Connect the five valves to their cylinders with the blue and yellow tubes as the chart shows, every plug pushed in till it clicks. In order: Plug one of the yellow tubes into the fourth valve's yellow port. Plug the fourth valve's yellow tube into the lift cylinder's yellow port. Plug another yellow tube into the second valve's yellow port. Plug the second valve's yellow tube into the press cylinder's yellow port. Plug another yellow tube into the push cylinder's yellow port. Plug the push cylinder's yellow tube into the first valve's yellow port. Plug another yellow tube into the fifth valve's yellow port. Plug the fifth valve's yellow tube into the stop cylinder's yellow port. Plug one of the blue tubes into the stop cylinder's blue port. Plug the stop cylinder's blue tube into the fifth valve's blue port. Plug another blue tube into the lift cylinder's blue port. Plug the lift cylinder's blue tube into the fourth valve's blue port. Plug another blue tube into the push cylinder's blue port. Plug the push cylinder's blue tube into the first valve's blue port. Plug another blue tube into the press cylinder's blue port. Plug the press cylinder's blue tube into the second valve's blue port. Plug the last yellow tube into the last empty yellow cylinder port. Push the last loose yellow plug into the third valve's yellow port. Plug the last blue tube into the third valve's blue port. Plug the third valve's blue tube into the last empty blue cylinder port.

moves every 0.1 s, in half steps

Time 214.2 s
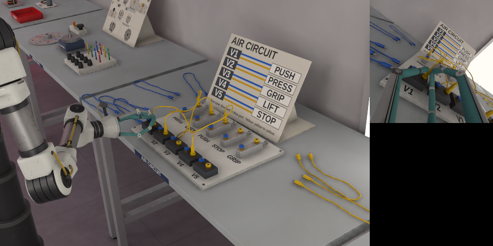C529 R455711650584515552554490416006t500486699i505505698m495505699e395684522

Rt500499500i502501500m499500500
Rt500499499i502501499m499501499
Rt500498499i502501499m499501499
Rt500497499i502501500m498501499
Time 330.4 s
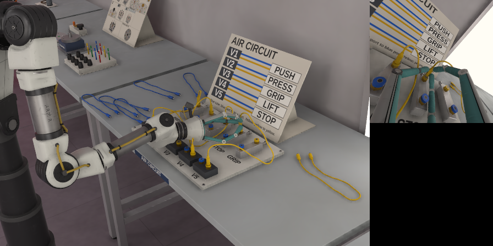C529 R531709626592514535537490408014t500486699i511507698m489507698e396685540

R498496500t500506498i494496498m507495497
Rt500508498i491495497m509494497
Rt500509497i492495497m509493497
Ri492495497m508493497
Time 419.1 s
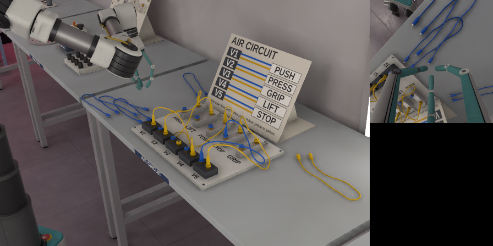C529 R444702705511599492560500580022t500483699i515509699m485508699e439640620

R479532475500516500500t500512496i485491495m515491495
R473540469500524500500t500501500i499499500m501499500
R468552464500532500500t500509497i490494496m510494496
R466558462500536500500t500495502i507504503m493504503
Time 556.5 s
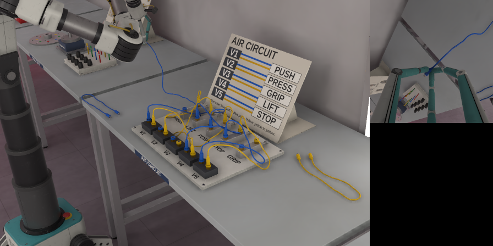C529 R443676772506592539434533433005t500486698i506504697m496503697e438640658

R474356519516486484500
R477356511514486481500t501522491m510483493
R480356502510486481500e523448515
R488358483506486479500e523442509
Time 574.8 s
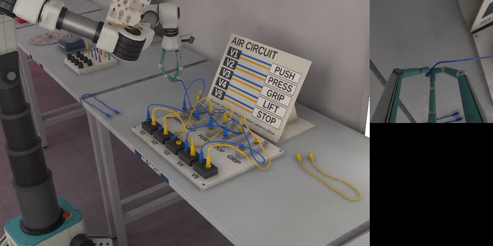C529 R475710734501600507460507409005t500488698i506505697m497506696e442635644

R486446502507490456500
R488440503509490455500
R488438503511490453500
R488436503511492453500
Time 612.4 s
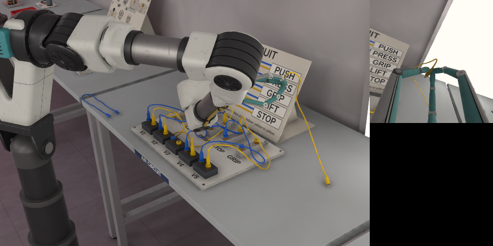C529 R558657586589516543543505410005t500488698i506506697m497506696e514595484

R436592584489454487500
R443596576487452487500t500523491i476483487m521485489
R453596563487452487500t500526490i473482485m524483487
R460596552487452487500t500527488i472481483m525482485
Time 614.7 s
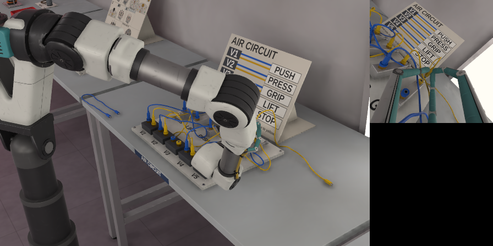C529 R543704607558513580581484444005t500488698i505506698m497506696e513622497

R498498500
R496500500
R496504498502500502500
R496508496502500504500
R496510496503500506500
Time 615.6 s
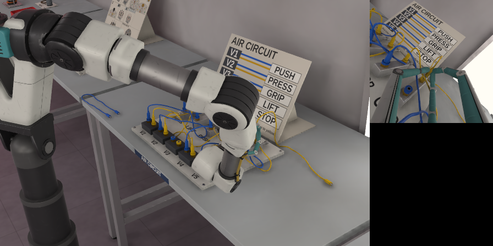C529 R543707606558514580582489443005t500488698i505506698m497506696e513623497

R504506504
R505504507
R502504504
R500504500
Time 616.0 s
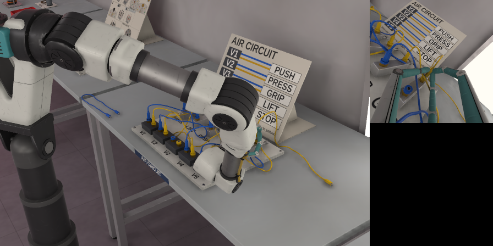C529 R544708607558514580582490443005t500488698i505506698m497506696e513625498

R496506498
R496508498
R496510498t500522492i477484488m519485490
R496512498t500525490i474482485m522483487
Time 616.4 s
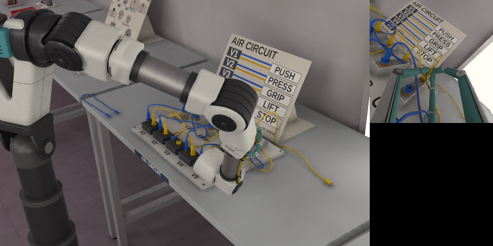C529 R544709607558513581582490443005t500488698i506506698m497506696e513625499

R496514498t500528488i470480483m525481485
R496516496
R494516495
R495516493
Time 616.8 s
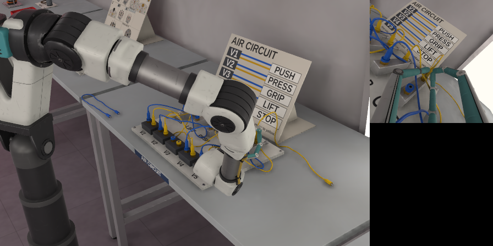C529 R544709607558513581581490443005t500489698i506506698m498506696e512627499

R496516496
R500518496
R500518498
R500518500
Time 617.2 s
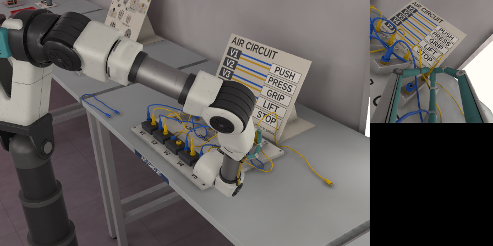C529 R544710607558512581581490443005t500489698i506506698m499506696e512627499

R498518500
R496518498
R496518496
R498514496
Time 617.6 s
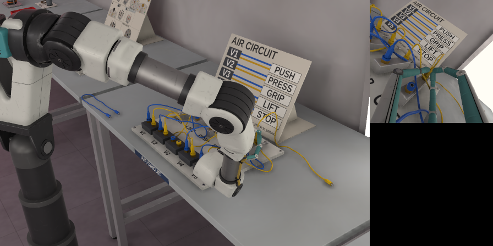C529 R544711607558512581582490443005t500489698i506506698m499506696e512628500

hold
R498512496
R498504498
R498496498
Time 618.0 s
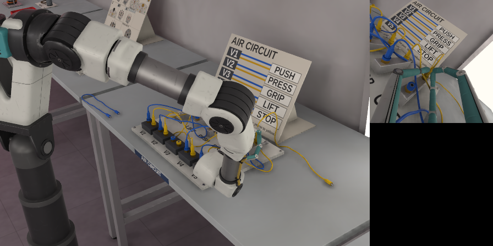C529 R544711607558513581582490443005t500489698i506506698m498506696e512627500

R498490498
R498488498
R498488498
hold
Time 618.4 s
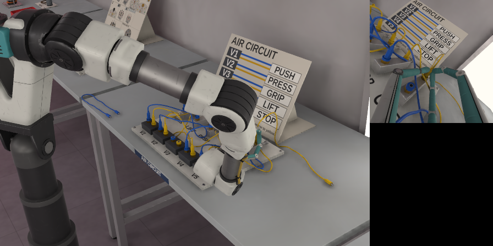C529 R544710607558514580582490443004t500489698i505505698m497506697e513626499

hold
Rm526481484
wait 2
Rt500525490i475483485m523483486
Rt500513495i489491493m510491494
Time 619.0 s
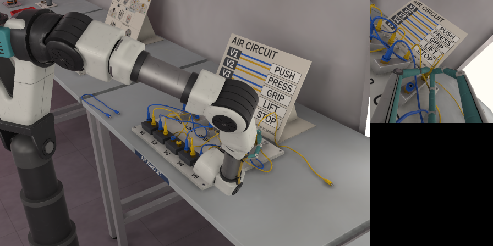C529 R544710607558514580582490443004t500489698i504505698m496506697e513626499

Rt500499500i506500500m494500501
Rt500494501i512504502m489503502
Rt500493502i512504503m489504503
Rt500494501i510504502m491504502
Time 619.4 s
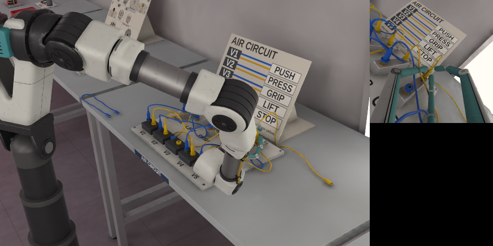C529 R544709607558514580582490443023t500482700i515509699m485509699e513625498

R491500493t500498501i503501501m497501501
R482496480m501500500
R473480467t500502499i498499499m503499499
R466456458t500508498i490494497m510495497
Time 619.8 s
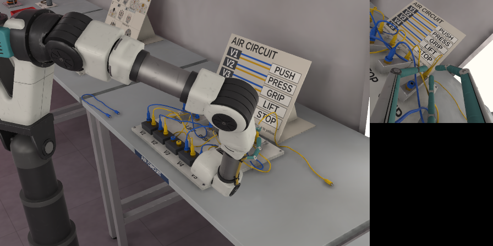C529 R542708603558514580582490443023t500482699i515509699m485509699e513624497

R466430458t500511496i486492495m513492495
R471412467t500507498i492495497m508495497
R479408475t500493502i508505503m492504503
R484414482
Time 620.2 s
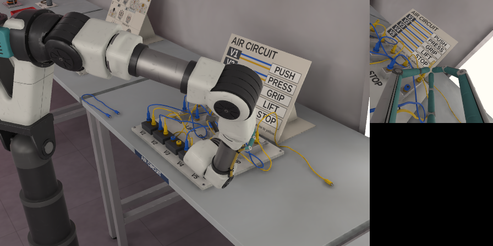C529 R538695598558514580582490443014t500485699i511506698m489506698e514614491

R487428487
R491444491
R493460493
hold
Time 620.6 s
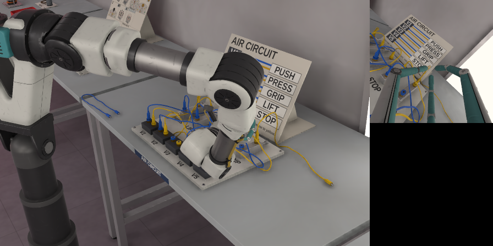C529 R537686597558514580582490443023t500482700i516509700m485509700e514606487

hold
hold
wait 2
B496499506
B488496515
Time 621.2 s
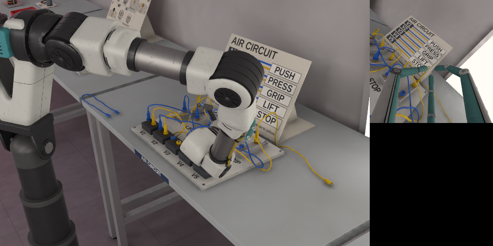C529 R536686597557514581582490444023t500482700i516509700m485509700e514605487

B479493526
B470490537
B463487547
B456484555
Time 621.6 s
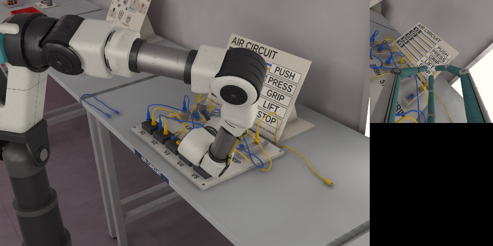C529 R528685601549514586587490452023t500482700i516509700m484509700e518605489

B450482563
B445480569
B441478574
B439477578
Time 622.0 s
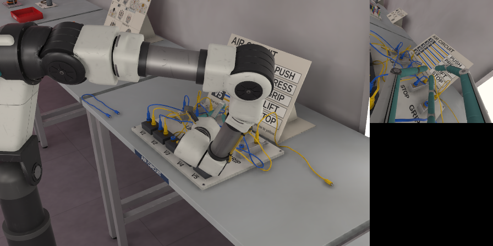C529 R512686605530514594595490471023t500482700i516509700m484509700e524605494

B438476580
B437476580
B438476579
R498496498 B440477577
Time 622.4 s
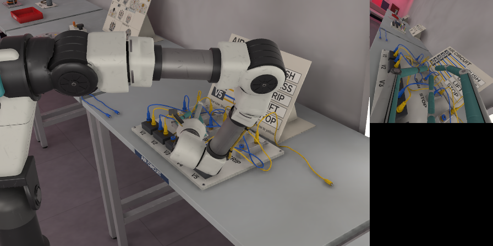C529 R492686606507514599599490494023t500482700i516509700m484509700e530605501

B443479572
B448481566
B454483559
B460486551
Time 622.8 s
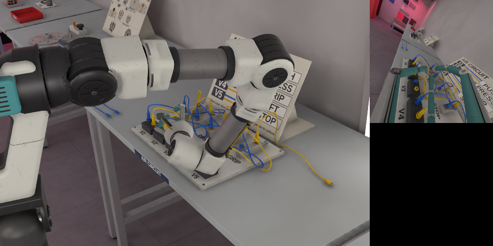C529 R476685603487514598598490514023t500482700i516509700m484509700e534605508

B467489541
B475492531
B484494521
B493497510
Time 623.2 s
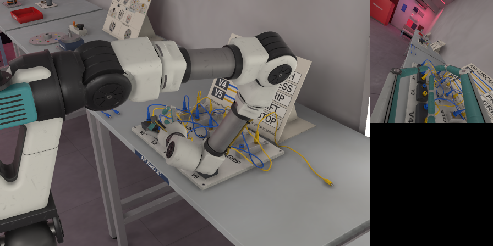C529 R468685600478514597597490524023t500482700i516509700m484509700e535605511

hold
hold
hold
hold
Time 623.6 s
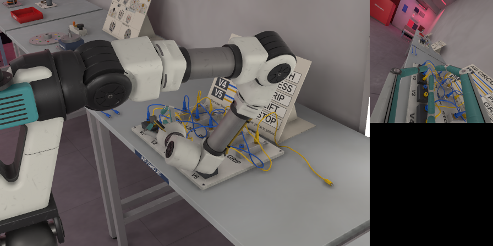C529 R467685600477514596596490524023t500482700i516509700m484509700e535605512

hold
R513496493494502497500
R527494489489502493500
R548492481481504488500
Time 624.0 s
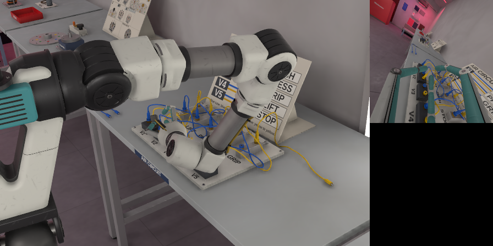C529 R469685600478516596596489524023t500482700i516509700m484509700e536603511

R567490477474506483500
R588488471468508482500
R606486466462508480500
R619486461458510479500
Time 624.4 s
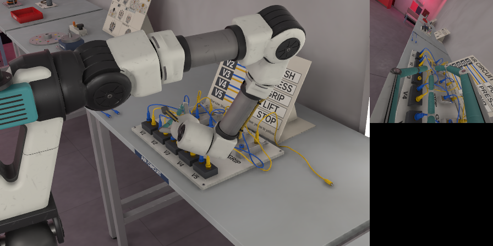C529 R483685596484534593596484523023t500482700i516509700m484509700e539587506

R627484460456510479500
R629486460456510481500
R631486460458510481500
R633488460458508483500e483402454
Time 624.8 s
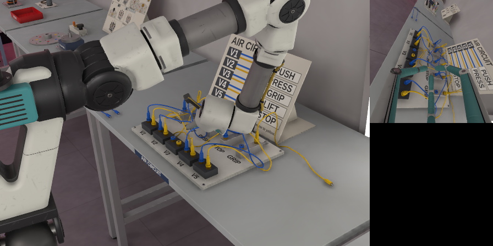C529 R504685589494557582595478522023t500482700i516509700m484509700e537565498

R633490460459508485500
R633492462459508487500
R631494462459506489500
R620494467463506490500
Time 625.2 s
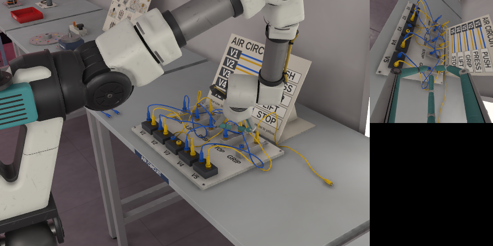C529 R526685582501574567594477524023t500482700i516509700m484509700e535553490

R610496468467506490500e536552397
R598502469469506491500e534562413
R602504469467504492500e530568433
R610506468462502494500e522562464
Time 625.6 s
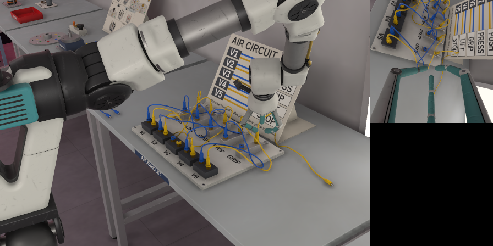C529 R546686576507585553594476525023t500482700i516509700m484509700e539559476

R622510467456500495500
R626514468454500497500
R626520468452498497500
R620524471452496499500
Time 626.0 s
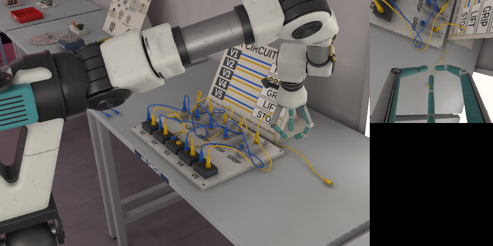C529 R567690569509595530593482531023t500482700i516509700m484509700e542567476

R607530476452494499500
R593534480454492499500
R572534484460492500500
R554532488466492500500
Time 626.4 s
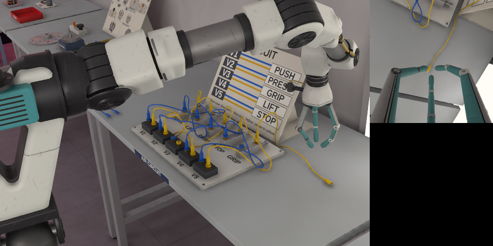C529 R583696564507600505592491538023t500482700i516509700m484509700e542576490

R537528490472492501500
R525524495476492501500
R515520496482494500500
R508514497486496500500
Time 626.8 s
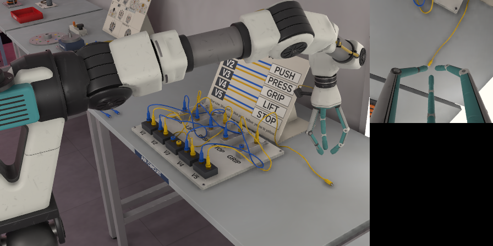C529 R589700562506599491590499543023t500482700i516509700m484509700e540585500

R502508496
R498502496496498500500
hold
hold
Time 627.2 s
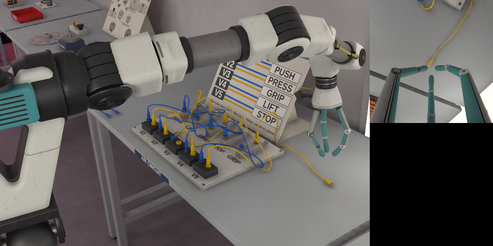C529 R590702562506599488590500544023t500482700i516509700m484509700e540588503

R498510496t500503500i497498500m502499500
R501524494500502500500t500504499i495497498m505497498
R501546490t500513496i484490494m516491494
R501560488500504498500t500504499i495497499m505498499
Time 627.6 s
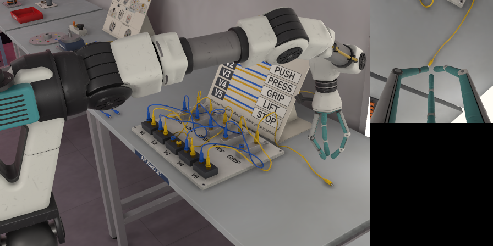C529 R590706561506599488590500544009t500488698i509505697m491505697e539590504

R499570488500504498500t500510497i488493496m512494496
R501570488500504498500t500494502i507505503m493505503
R501566490t500494502
R499558490
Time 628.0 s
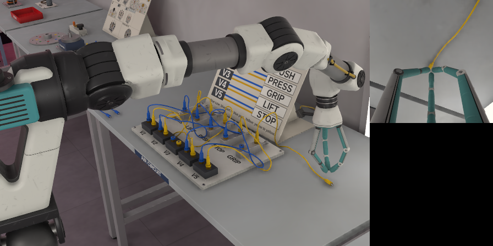C529 R591718560506599487591500542011t500487699i510506699m490506699e537597509

R499548492
R497538492
R497528494
R497518494
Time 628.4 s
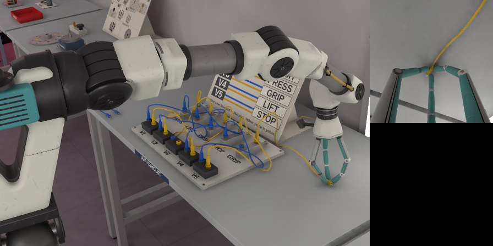C529 R592725559506599487591500542016t500486699i512507699m488507699e536602511

R494510495
hold
Rt500499500i500500501m502498500
Ri498498501m499500500
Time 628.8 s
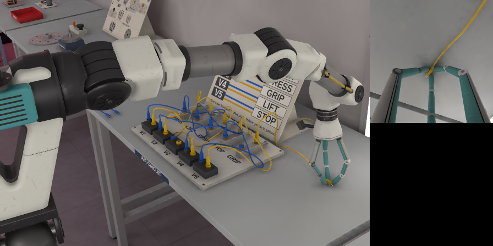C529 R592726560506599488591499542015t500485699i511507698m488508699e535603512

hold
Ri502501501m499500500
Rt500510497i491494497m513492495
Rt500520492i479487490m526485488
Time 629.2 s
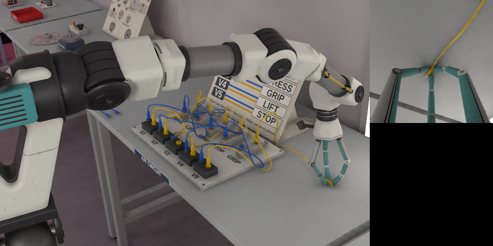C529 R592726559506599488591499542013t500486699i509506698m489507699e535603512

Rt500528488i469481483m533481483
Ri472480484m523483488
Rm520482489
Rt500525490i473479484
Rm519481489
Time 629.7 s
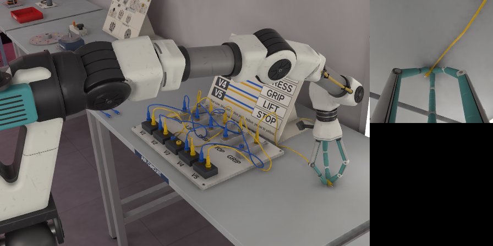C529 R591726559506599488591500542005t500488698i506505697m497505696e535604512

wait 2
R497490494i474478484m518481489
R497478494
R497462494
R496446498t501519493i484482490m510485494
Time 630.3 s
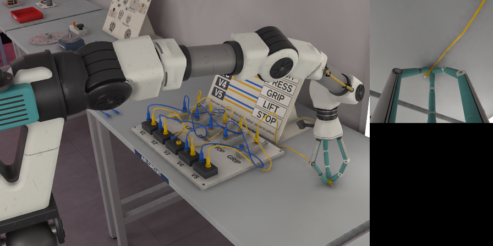C529 R592724559506599487591500542004t500487698i506505697m496505696e536601511

R492442497t501518493i486482491m508486495
R494444495t501520493
R494454495t501521492m507486495
R494464495
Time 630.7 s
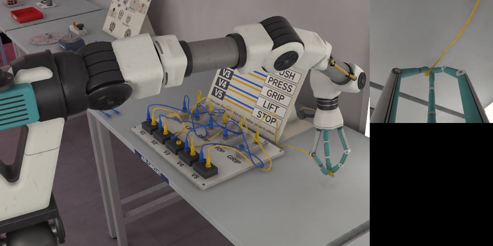C529 R592716559506599488591499542005t500486698i506504697m496504697e538595507

hold
hold
Rt501522492i486482491m506487496
Rt501523491m505487496
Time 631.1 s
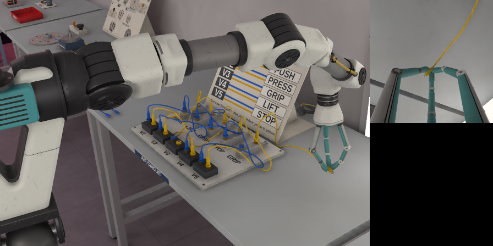C529 R591714559506599487591500542005t500486698i506504697m496504697e538593506

hold
hold
hold
Rt501524491i487481491m504487497
R494494495
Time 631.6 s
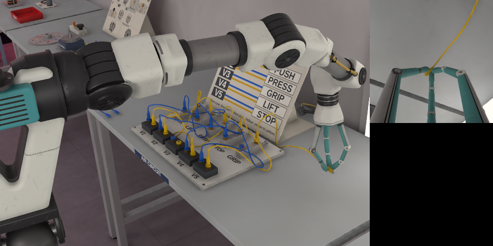C529 R591714559506599487591500542005t500486698i506504697m495504697e538593506

Rt500519493i482489491m518489491
hold
R494496495
hold
hold
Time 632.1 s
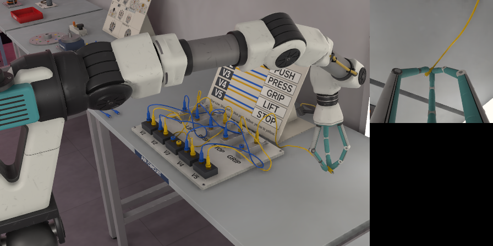C529 R591714559506599488591500542005t500487698i506505697m496504697e538593506

hold
B501501499
B505503496
B511507491
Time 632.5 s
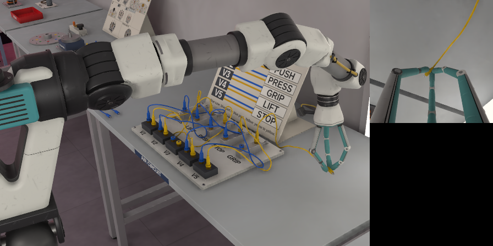C529 R591714558506599487591500541005t500487698i506505697m496504697e538593506

B516510486
B522514482
B527517478
R490494497 B533520473
